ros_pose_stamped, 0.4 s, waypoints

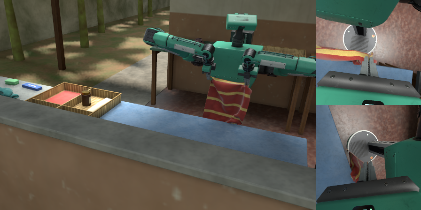R 278 -119 267, -42 0 -91, -91 0 42, 2. L 280 122 268, -43 0 -90, 0 100 0, 3. Base. Camera 2111 305 903, -84 -35 -41, -40 92 2
right_pose: {position: {x: 0.2781, y: -0.1190, z: 0.2669}, orientation: {x: 0.691, y: -0.690, z: -0.152, w: 0.154}}
right_gripper: {position: 0.0025}
left_pose: {position: {x: 0.2796, y: 0.1219, z: 0.2683}, orientation: {x: -0.001, y: -0.976, z: -0.001, w: 0.218}}
left_gripper: {position: 0.0025}
base: {forward: 0.0000, left: 0.0000, turn_left: 0.000}

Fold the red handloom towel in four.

right_pose: {position: {x: 0.2814, y: -0.1186, z: 0.2019}, orientation: {x: 0.691, y: -0.690, z: -0.152, w: 0.153}}
right_gripper: {position: 0.0033}
left_pose: {position: {x: 0.2814, y: 0.1199, z: 0.2017}, orientation: {x: -0.002, y: -0.976, z: 0.000, w: 0.216}}
left_gripper: {position: 0.0032}
base: {forward: 0.0000, left: -0.0001, turn_left: 0.000}
